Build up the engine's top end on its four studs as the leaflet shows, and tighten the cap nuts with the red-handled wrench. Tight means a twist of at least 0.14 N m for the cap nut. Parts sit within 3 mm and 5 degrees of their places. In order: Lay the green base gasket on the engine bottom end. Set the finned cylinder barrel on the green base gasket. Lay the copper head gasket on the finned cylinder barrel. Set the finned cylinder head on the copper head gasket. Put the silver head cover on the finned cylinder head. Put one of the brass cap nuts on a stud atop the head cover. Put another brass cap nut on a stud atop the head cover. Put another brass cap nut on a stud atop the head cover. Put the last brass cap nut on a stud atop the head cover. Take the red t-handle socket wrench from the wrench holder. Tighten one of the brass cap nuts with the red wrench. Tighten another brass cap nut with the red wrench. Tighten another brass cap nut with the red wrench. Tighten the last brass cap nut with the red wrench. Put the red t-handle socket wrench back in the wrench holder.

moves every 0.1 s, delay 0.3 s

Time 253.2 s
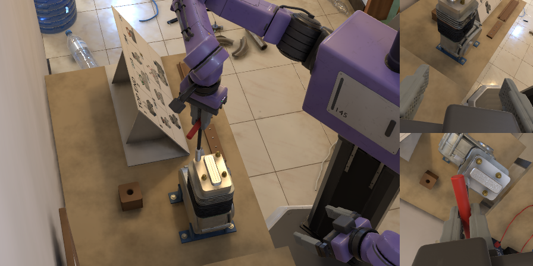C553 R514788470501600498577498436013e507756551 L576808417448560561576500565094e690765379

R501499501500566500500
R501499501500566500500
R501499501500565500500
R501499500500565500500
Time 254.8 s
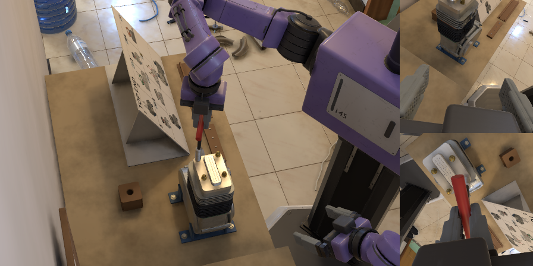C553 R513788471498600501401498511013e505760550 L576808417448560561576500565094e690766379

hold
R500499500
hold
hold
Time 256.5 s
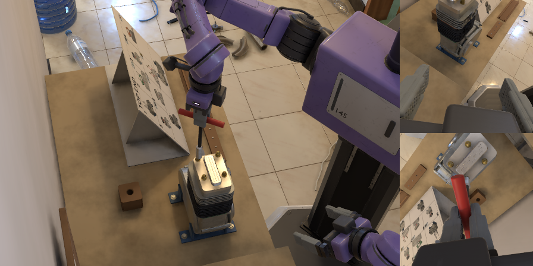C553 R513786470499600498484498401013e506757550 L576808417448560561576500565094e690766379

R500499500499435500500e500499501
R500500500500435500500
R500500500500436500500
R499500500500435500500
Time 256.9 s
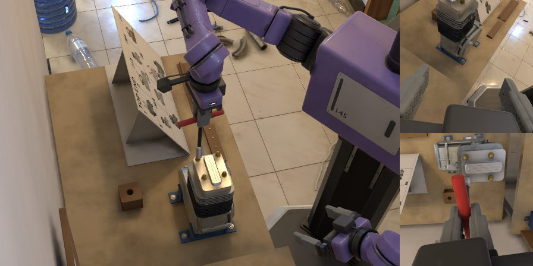C553 R514786470500600498556498417013e507755551 L576808417448560561576500565094e690765379

R500499499500435500500
R500499499500435499500
R500499499500436500500
R500500499500436500500
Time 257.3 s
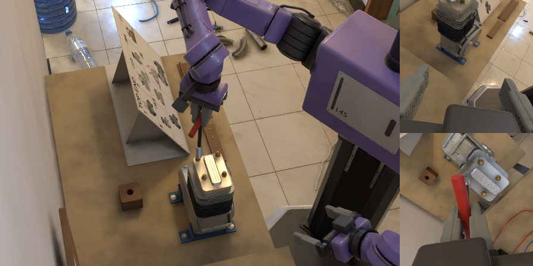C553 R515786470502600499595498469013e507755551 L576808417448560561576500565094e690765379

R500500499500435500500
R501500499500435500500
R502499499500435500500e500499499
R502499499500435500500
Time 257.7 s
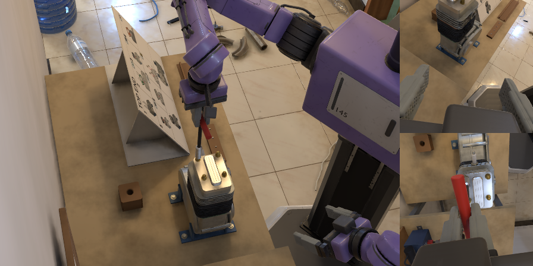C553 R515786471502600501586498551013e508753552 L576808417448560561576500565094e690765379

R502499500500435499500
R500499500500435500500
R500499500500437500500
R500499500500445500500
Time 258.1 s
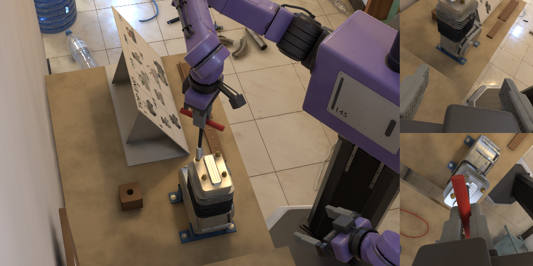C553 R515786471501600502527498596013e508752551 L576808417448560561576500565094e690765379

R501499500501457500500
R501500500501473500500
R500501500
R500502500
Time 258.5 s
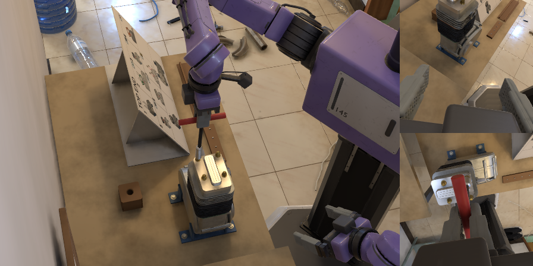C553 R514786471500600502462498593013e508751552 L576808417448560561576500565094e690765379

R500503501
R500504501
R500505501
hold
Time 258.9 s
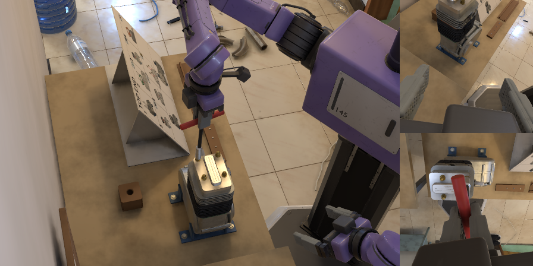C553 R514787471499600503452497588013e508751552 L576808417448560561576500565094e690765379

hold
hold
R500500500500499500500
hold
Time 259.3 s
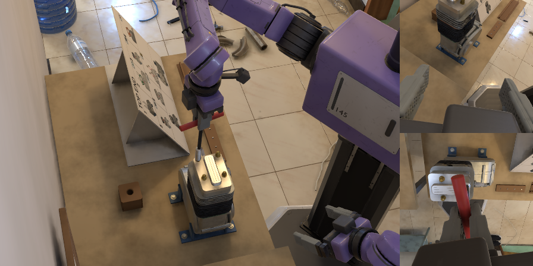C553 R514788472499600503452497588013e508751552 L576808417448560561576500565094e690765379

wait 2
R500499501500511500500
R501499501500524500500
R501499501500541500500
R501500501500554500500
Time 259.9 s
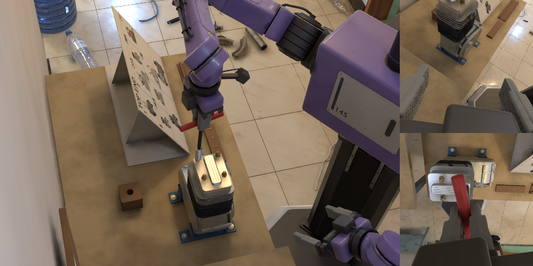C553 R514788472500600503451497587013e508751552 L576808417448560561576500565094e690765379

R500500501500561500500
R500500501500564500500e498506499
R500500500500565500500
R500499500500566500500
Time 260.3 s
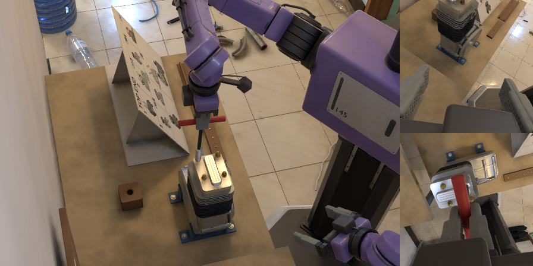C553 R515788472500600502498498600013e508752552 L576808417448560561576500565094e690765379

R500499500500566500500
R500499500500566500500
R500499501500565500500
R500499501500565500500
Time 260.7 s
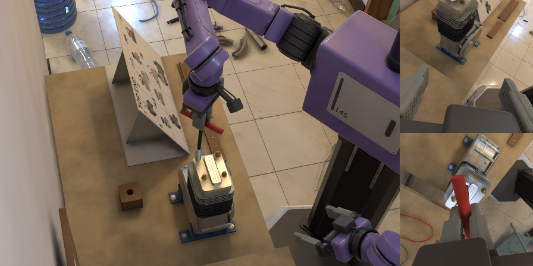C553 R515788471502600501567498574013e508754552 L576808417448560561576500565094e690765379

R500499501500565500500
R501500501501565500500
R501500501501565500500e498506498
R501500501501566500500
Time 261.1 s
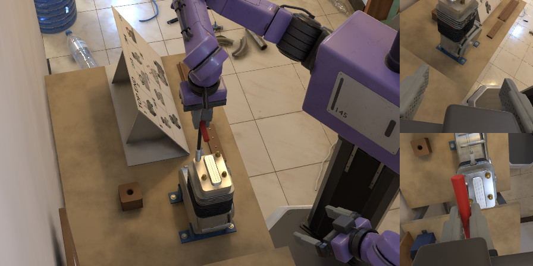C553 R515788470503600499600498507013e507755552 L576808417448560561576500565094e690765379

R501500501501566500500
R502500501501566500500
R502500501501565500500
R501500501500565500500
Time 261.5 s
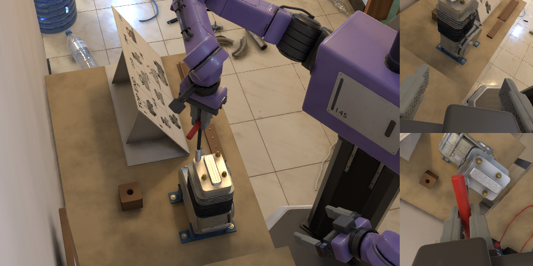C553 R514788470501600498577498436013e507757551 L576808417448560561576500565094e690765379

R501500500500565499500
R501499500500566500500
R501500500500566500500
R501500500500566500500
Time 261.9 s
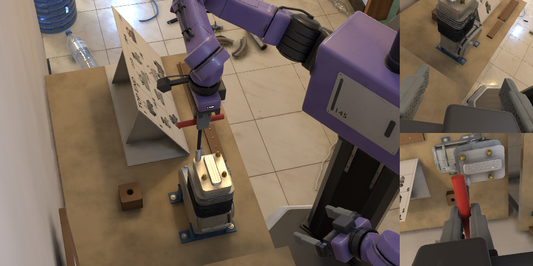C553 R514788470499600498511498401013e506757551 L576808417448560561576500565094e690765379

R500500500500565500500
R500500499500565499500e497506497
R500499500500565499500
R500499500500564500500
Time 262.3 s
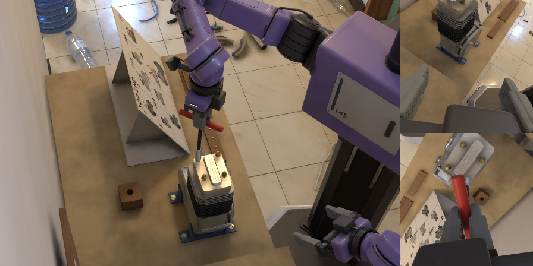C553 R513788470497600499439497421013e506758551 L576808417448560561576500565094e690765379

R500499500500555500500
R500499500501543500500
R500498501
R500497501501508500500
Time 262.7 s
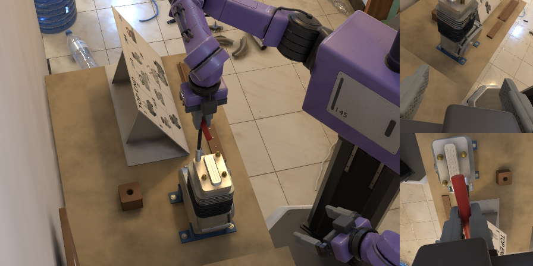C553 R513788471498600500401498484013e505760550 L576808417448560561576500565094e690765379

R501494501
R501492500
R501493500
hold
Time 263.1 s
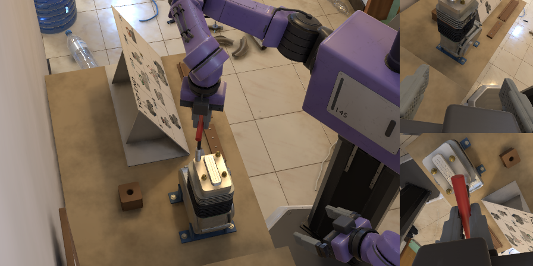C553 R513788471498600501401498511013e505760550 L576808417448560561576500565094e690765379

hold
hold
R500500501499489500500
R501500501499476500500
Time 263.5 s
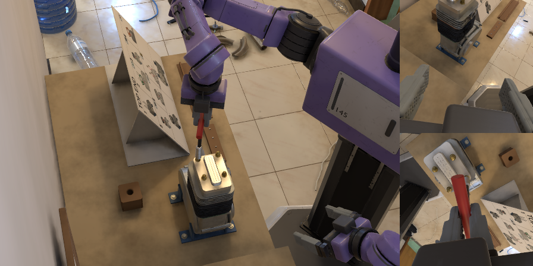C553 R513786471498600502401498510013e505759549 L576808417448560561576500565094e690765379

R501500501500459500500
R501499501500447500500
R500499500500440500500
R500500500500437500500
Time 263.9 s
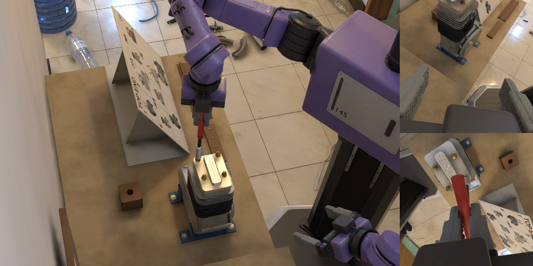C553 R513786471498600501400498494013e506759550 L576808417448560561576500565094e690765379

R500500500500436500500
R500500501500435500500
R500499501500435500500e501499501
R500499500500436500500
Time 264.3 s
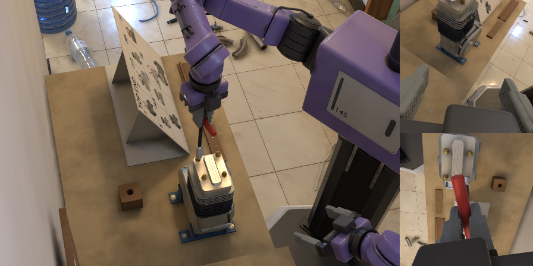C553 R513786471498600499427498432013e506757550 L576808417448560561576500565094e690765379

R499499500500436500500
R499500499500435500500
R500500500499435500500
R500499500500435500500
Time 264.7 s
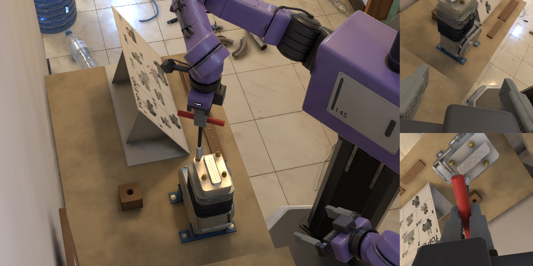C553 R514786470499600498493498400013e506757551 L576808417448560561576500565094e690765379

R500499500500436500500
R500498500500435500500
R500499499500435500500
R500499499500435500500
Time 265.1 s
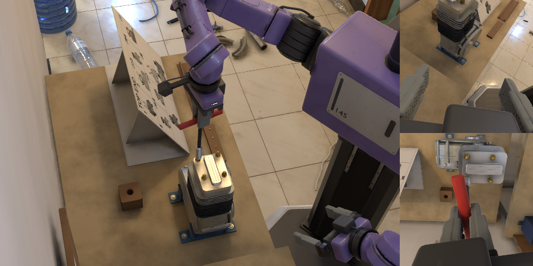C553 R514786470501600498564498423013e507755551 L576808417448560561576500565094e690765379

R500500499500435500500
R500500500500435499500e500499500
R500499500500435499500
R500499500500436500500
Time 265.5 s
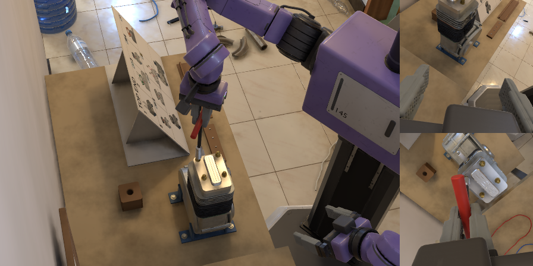C553 R515786470502600499599498488013e508753551 L576808417448560561576500565094e690765379

R500499500500436500500
R501500500500435500500
R501499500500435500500
R501499499500435500500
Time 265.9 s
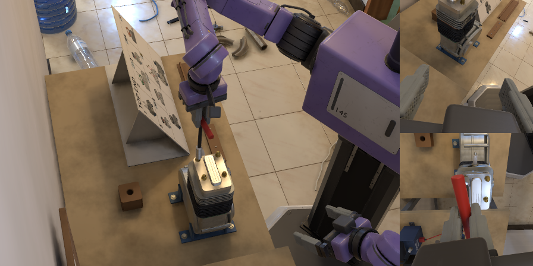C553 R515786471502600501581498559013e508753552 L576808417448560561576500565094e690765379

R501499500500435500500
R501499500500437500500
R501499501500445500500
R501499501500457500500
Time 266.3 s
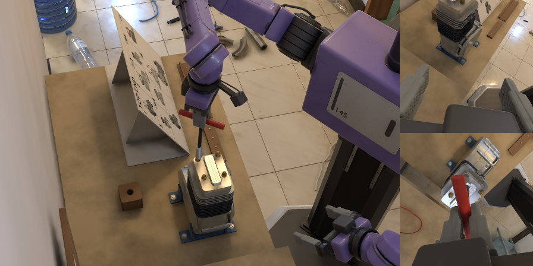C553 R515786471501600502518498598013e508751552 L576808417448560561576500565094e690765379

R500500501500473500500e499502500
hold
R500502500
R500503500
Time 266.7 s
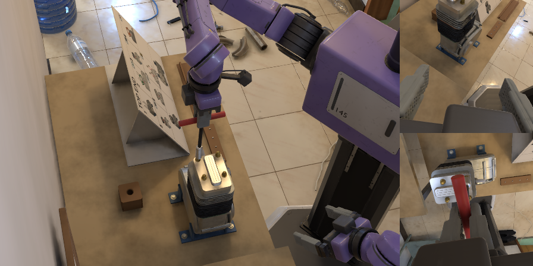C553 R514786472500600502458498591013e509750552 L576808417448560561576500565094e690765379

R501505499
R501505499
hold
hold
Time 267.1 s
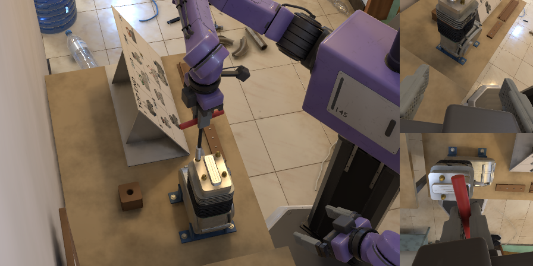C553 R514787472500600502452498588013e508751552 L576808417448560561576500565094e690765379

hold
hold
R500500501500510500500
R500500501500523500500
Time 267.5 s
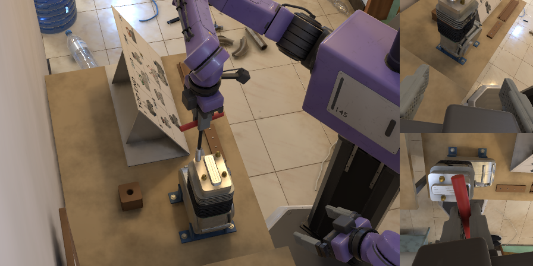C553 R514788472500600502452498588013e508751552 L576808417448560561576500565094e690765379

R500500501500541500500
R500500501500553500500
R500500501500561500500
R500500501500564500500
R500500500500565500500
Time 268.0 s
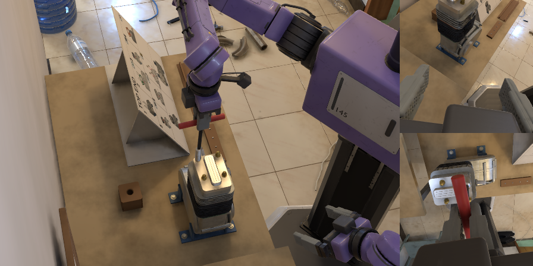C553 R514788472500600502480498598013e508752552 L576808417448560561576500565094e690765379

R500500500500566500500
R501500501501566500500
R501500501500566500500e498506499
R501500501500565500500
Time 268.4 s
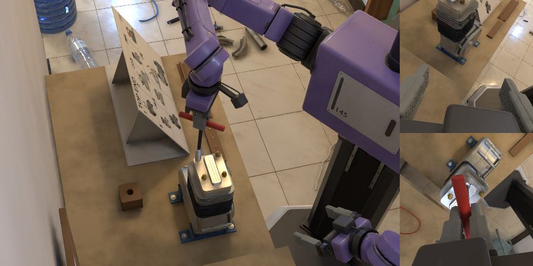C553 R515789471502600501551498586013e508753552 L576808417448560561576500565094e690765379

R500500501500565500500
R500500501500565499500
R500500501500566500500
R500500501501566500500
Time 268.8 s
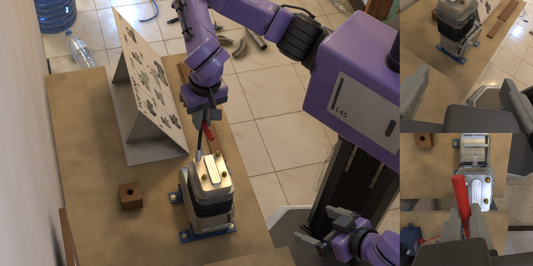C553 R515789470502600500597498526013e507755552 L576808417448560561576500565094e690765379

R500500500501566500500
R500500500501565500500
R500500500501565500500
R500500501501565500500
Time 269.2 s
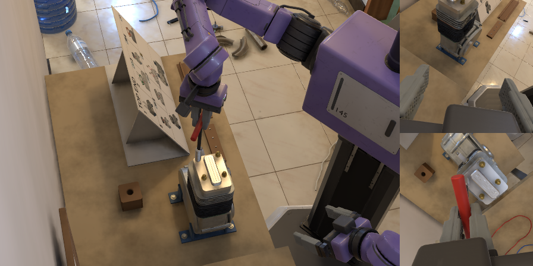C553 R515789470502600498588498452013e507756552 L576808417448560561576500565094e690765379

R501500501500566500500e498507498
R501500501500566500500
R501500501500566500500
R500500500500565500500
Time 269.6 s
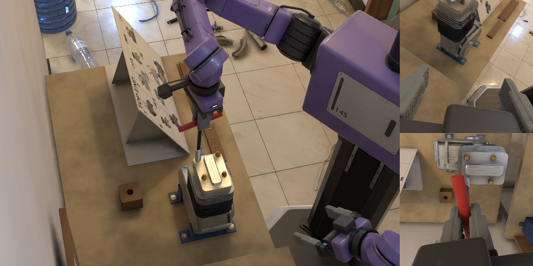C553 R514789470500600498530498405013e507757552 L576808417448560561576500565094e690765379

R500499500500565500500
R500499499501565500500
R500499500501566500500
R500499500501566500500
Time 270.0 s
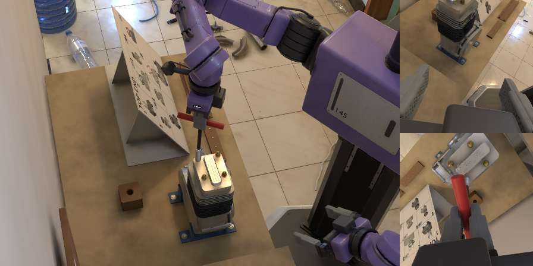C553 R513789470498600498455497411013e506758551 L576808417448560561576500565094e690765379

R501499501500564500500
R501499501500555500500
R501499501501543500500
R500498500501524500500
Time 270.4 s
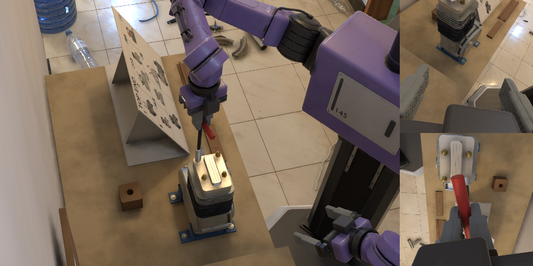C553 R513789471498600500406498467013e506759551 L576808417448560561576500565094e690765379

R500497500501508500500
R501494500
R501493500
R501494500
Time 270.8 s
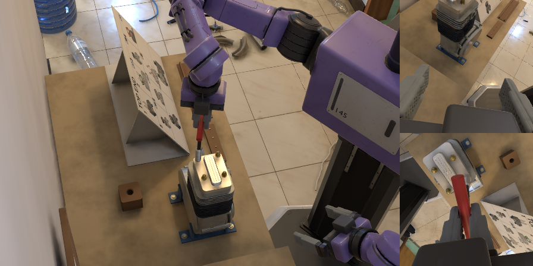C553 R513789471498600501401498512013e506760550 L576808417448560561576500565094e690765379

hold
hold
hold
R500499501500489500500
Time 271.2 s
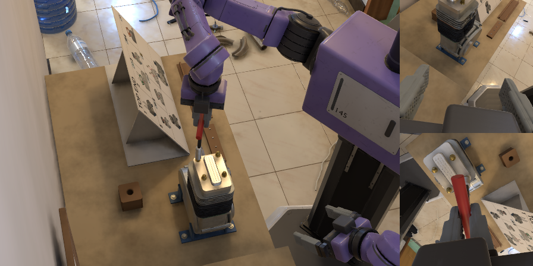C553 R513787471498600501401498511013e506759550 L576808417448560561576500565094e690765379

R501499501500476500500
R501499501500459500500
R501499501500447500500
R500499500500439500500e500499501
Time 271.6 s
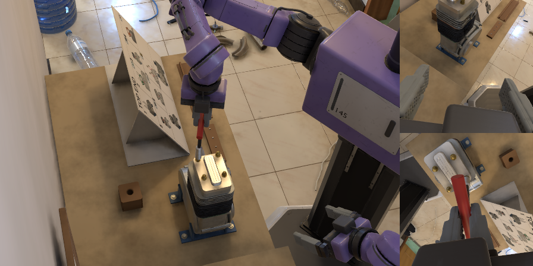C553 R513787471498600501400498500013e506759550 L576808417448560561576500565094e690765379

R500499500500437500500
R500499501500436500500
R500499501499436500500
R499499501499435500500
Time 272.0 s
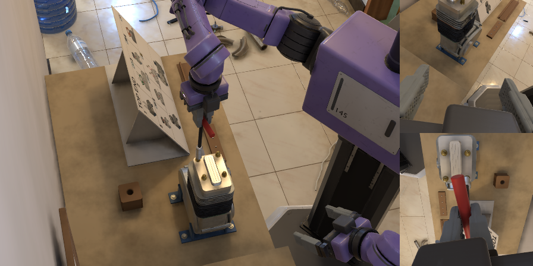C553 R513787471498600500421498439013e506758550 L576808417448560561576500565094e690765379

R499499500500435500500
R499500500500435500500
R500500500500435500500
R500499500500435500500
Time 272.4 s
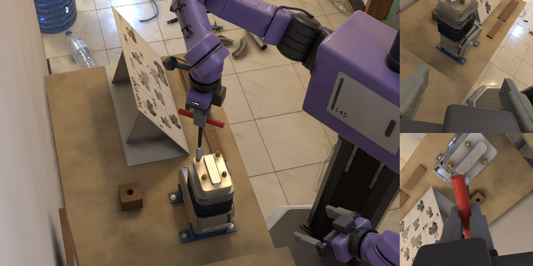C553 R513786470499600498484498401013e507757551 L576808417448560561576500565094e690765379

R500499500500435500500
R500499500500436500500
R500499500500436500500
R500499500500436500500
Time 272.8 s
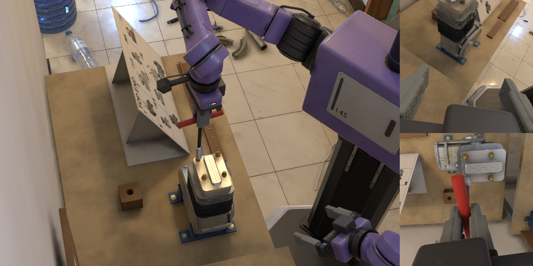C553 R514786470501600498556498417013e507755551 L576808417448560561576500565094e690765379

R500500499500435499500e500499500
R500500499500435499500
R500499499500435500500
R500499499500435500500
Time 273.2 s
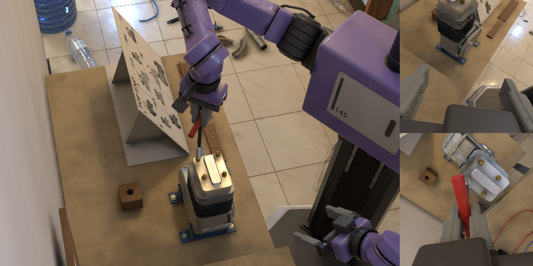C553 R515786470502600499598498478013e508753552 L576808417448560561576500565094e690765379

R500499499500435500500
R500499499500435500500
R501499499500435500500
R501499500500435500500
